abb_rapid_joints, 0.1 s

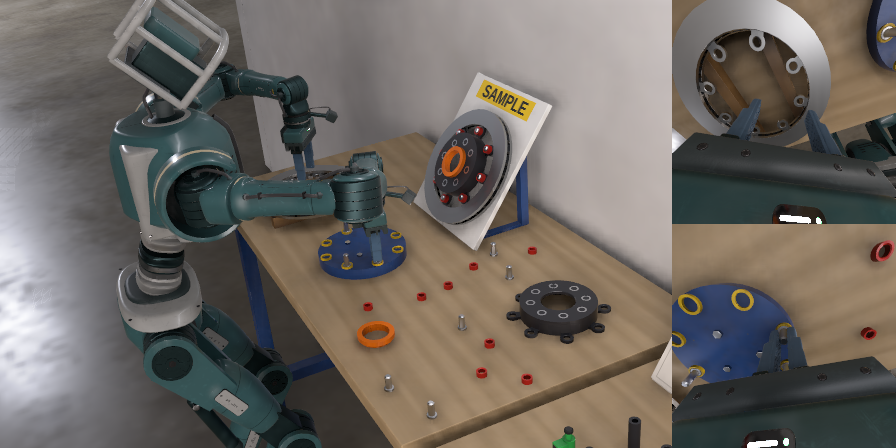R joints 96 42 -108 115 -91 76 -98, 397 -150 49, 0 0 -100, -17 -99 0, 11. L joints 89 60 -84 129 -87 94 -144, 350 213 127, 1 0 -100, -55 -84 0, 62. Torso joints 376. Base. Camera -75 -1711 968, 22 86 -45, 94 -30 -13
T_ROB_R: MoveAbsJ [96.1,41.9,-107.5,115.2,-91.5,76.0,-97.5], vmax, fine, tool0;
T_ROB_R: g_MoveTo 10.8;
T_ROB_L: MoveAbsJ [89.2,59.5,-84.1,128.7,-87.4,94.2,-143.9], vmax, fine, tool0;
T_ROB_L: g_MoveTo 62.3;
Set_torso [376.3];
Set_base [0.0,0.0,0.0];

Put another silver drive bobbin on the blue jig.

T_ROB_R: MoveAbsJ [96.0,41.9,-107.6,115.2,-91.6,75.9,-97.5], vmax, fine, tool0;
T_ROB_R: g_MoveTo 25.8;
Set_base [-0.2,-0.1,0.0];
